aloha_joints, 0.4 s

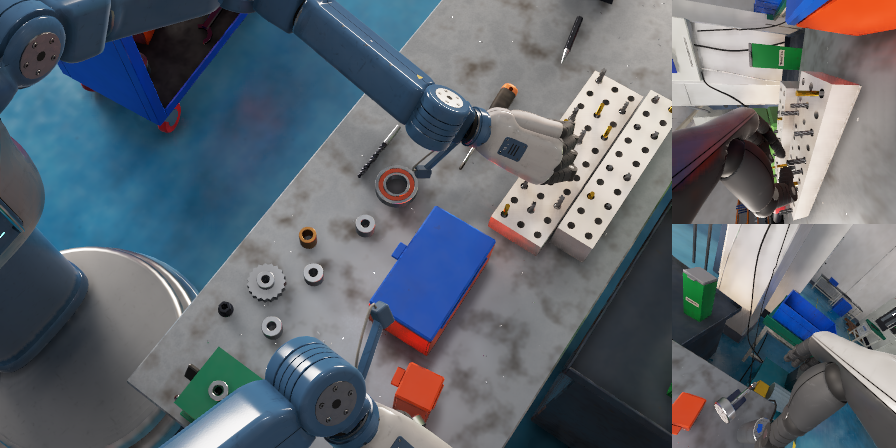R joints 100 9 -98 85 -117 76 -98, 805 142 303, 0 0 -100, 100 0 0, 136, tips 21 -15 175, 30 148 177, 6 149 178, -18 150 173, -40 147 146. L joints -2 59 -3 99 4 -53 6, 687 773 84, 12 75 -65, -99 11 -7, 7, tips 24 -46 155, 25 -87 157, 9 -62 105, -14 -57 94, -31 -55 85. Torso joints 381. Camera 822 10 1370, -26 30 -92, 81 59 -3
[-0.035, 1.022, -0.051, 1.729, 0.077, -0.926, 0.110, 0.05, 0.024, -0.046, 0.155, 0.025, -0.087, 0.157, 0.009, -0.062, 0.105, -0.014, -0.057, 0.094, -0.031, -0.055, 0.085, 1.739, 0.153, -1.717, 1.490, -2.040, 1.333, -1.711, 1.00, 0.021, -0.015, 0.175, 0.030, 0.148, 0.177, 0.006, 0.149, 0.178, -0.018, 0.150, 0.173, -0.040, 0.147, 0.146, 0.381]

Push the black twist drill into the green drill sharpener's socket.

[-0.292, 1.019, 0.297, 1.905, 0.434, -1.023, 0.018, 0.05, 0.024, -0.046, 0.155, 0.025, -0.087, 0.157, 0.009, -0.061, 0.105, -0.014, -0.057, 0.094, -0.030, -0.056, 0.084, 1.739, 0.154, -1.718, 1.491, -2.040, 1.333, -1.710, 1.00, 0.021, -0.015, 0.175, 0.030, 0.148, 0.177, 0.006, 0.149, 0.178, -0.018, 0.150, 0.173, -0.040, 0.147, 0.146, 0.381]
